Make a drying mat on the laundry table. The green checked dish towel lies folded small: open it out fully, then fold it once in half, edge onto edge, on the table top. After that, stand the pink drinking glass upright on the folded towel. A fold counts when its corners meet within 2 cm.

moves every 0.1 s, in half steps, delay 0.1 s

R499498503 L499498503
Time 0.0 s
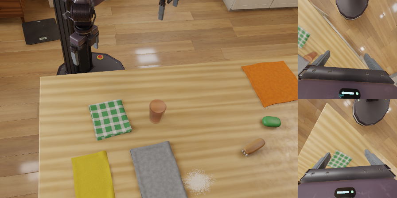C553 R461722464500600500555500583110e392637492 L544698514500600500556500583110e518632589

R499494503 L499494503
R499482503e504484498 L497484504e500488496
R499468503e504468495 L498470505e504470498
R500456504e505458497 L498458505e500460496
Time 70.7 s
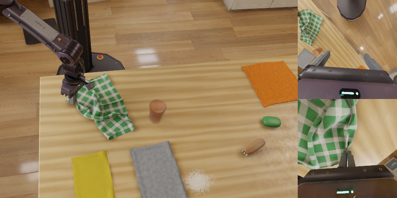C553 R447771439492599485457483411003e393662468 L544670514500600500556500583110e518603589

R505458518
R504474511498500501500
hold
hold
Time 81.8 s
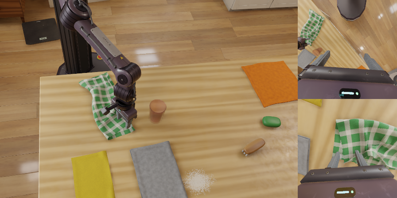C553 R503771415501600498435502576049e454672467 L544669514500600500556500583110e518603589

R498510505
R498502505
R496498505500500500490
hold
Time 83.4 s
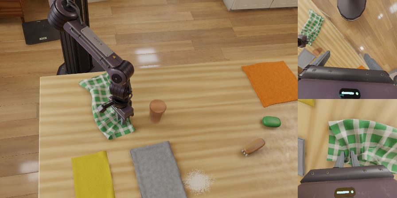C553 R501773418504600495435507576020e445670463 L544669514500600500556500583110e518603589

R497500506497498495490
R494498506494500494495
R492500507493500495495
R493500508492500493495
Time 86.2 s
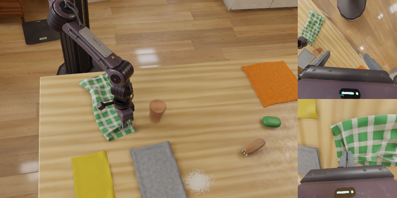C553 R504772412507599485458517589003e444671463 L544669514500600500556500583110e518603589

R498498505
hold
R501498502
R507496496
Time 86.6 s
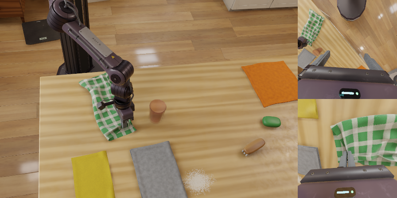C553 R504772412508599485459517589003e444671463 L544669514500600500556500583110e518603589

R512496493
R511498491
R508498493498500501507
R504496498
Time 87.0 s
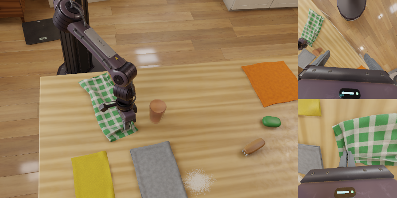C553 R506772410507599485458517589003e449672465 L544669514500600500556500583110e518603589

R501496502499500498526
R499496498
R500494496500500500533
R503494494
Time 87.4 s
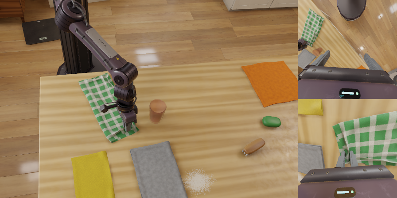C553 R507771408508598484459518589021e450673465 L544669514500600500556500583110e518603589

R504492495
R500486500
R497474506501500502500
R492460514504502503500
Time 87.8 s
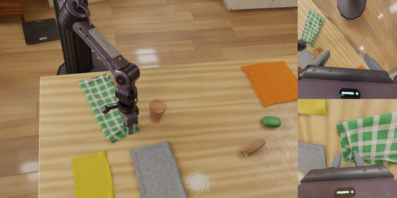C553 R508769407507599485458517589036e453673466 L545670514500600500556500583110e518603589

R487452521506502503500
R484450525506500503500
R488456525505500502500
R492468518504500503500
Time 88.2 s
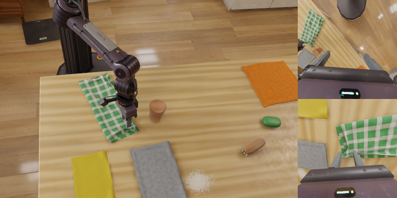C553 R506760410505599489459513590036e449667464 L544669514500600500556500583110e518603589

R495482512
R497492506
R497496504
hold
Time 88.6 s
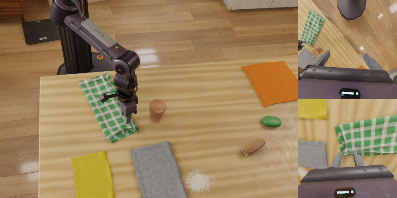C553 R506757412504599490458511590036e447665463 L544669514500600500556500583110e518603589

hold
R493502499501500497495
R486508492502500495483
R476516481503500494500
R469522474504500491472
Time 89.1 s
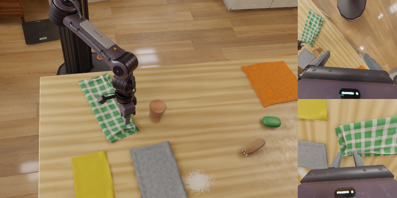C553 R504758410506599491459511590036e445666463 L544669514500600500556500583110e518603589

R466526471505500488500
R467528473504500486480
R478528480502500487500
R488530491501500490500
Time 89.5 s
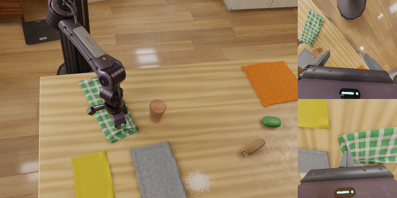C553 R498764403514599494460511591000e443670463 L544669514500600500556500583110e518603589

R502528504501498493500
R512524509500500496500
R518514513497500495500
R523506517497500495500
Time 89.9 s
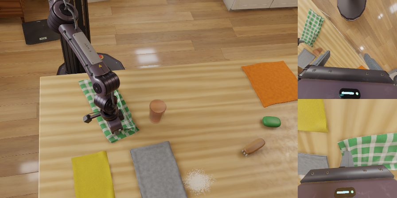C553 R498771402520598496460512591000e444674464 L544669514500600500556500583110e518603589

R523500517497500495500
R526498518497500495500
R526496518499500494500
R528496517499500494500
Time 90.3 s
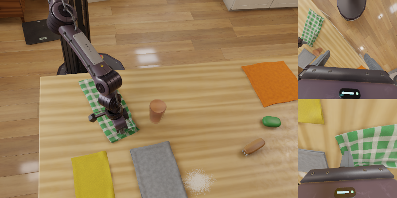C553 R503772405524597494460516590000e443675464 L544669514500600500556500583110e518603589

R527498515
R527498515498500496500
R526496513498500496500
R523496512
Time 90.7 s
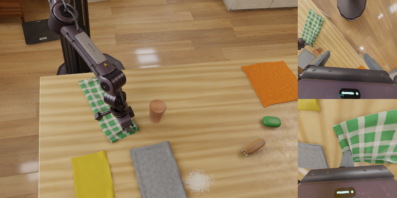C553 R510772407527596493461518590000e444676464 L544669514500600500556500583110e518603589

R523496512
R523498512
R522498511
R519496510
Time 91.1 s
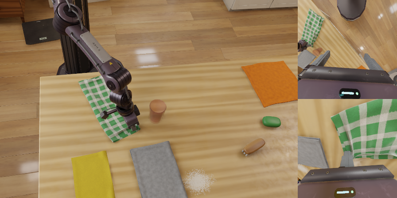C553 R516772409528596493461518590000e448676465 L544669514500600500556500583110e518603589

R514496508
R509496509
hold
hold
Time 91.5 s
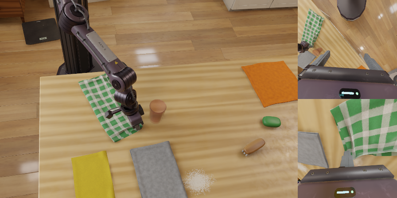C553 R519772410528596493461518590000e452677467 L544669514500600500556500583110e518603589

hold
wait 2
R497498506
R495498507
hold
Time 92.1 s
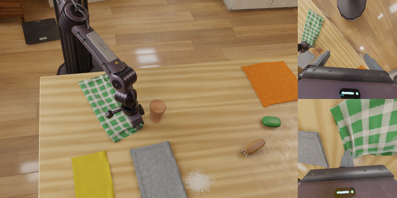C553 R519772410528596493461518590000e452677467 L544669514500600500556500583110e518603589

R497496506
hold
hold
R498490505e505492502
R498482505
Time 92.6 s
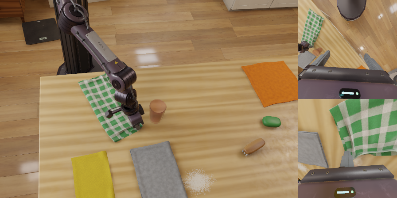C553 R519772410528596493461518590000e452677467 L544669514500600500556500583110e518603589

R496472505
R497464506502504499510
R495456507502510499508
R495454512502516499515
